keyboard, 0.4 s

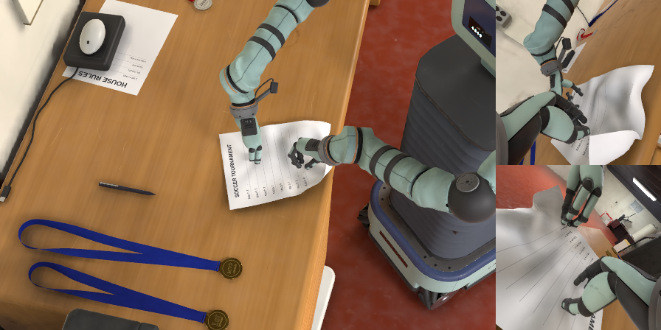R -73 1488 874, 0 100 -1, 13 -1 -99, 17, tips 13 17 105, 13 58 106, 5 36 61. L 41 1444 818, -15 99 -4, 85 11 -52, 4, tips 13 -31 104, 18 -48 106, 3 -47 105. Camera 2253, -5 87 49, 100 6 0

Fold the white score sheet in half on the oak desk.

R> s6 q2 x2 L> d27 f12 s14 i1 j1
